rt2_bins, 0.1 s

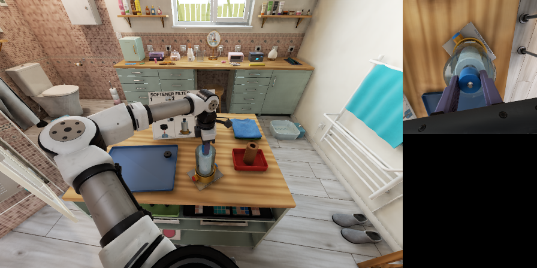R 707 -73 198, 0 0 -100, -100 -8 0, 34. Base. Head -6 40. Camera 255 -9 659, 76 -8 -64, -10 -100 0

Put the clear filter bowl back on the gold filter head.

0 127 128 126 128 128 128 254 128 128 128 128 128
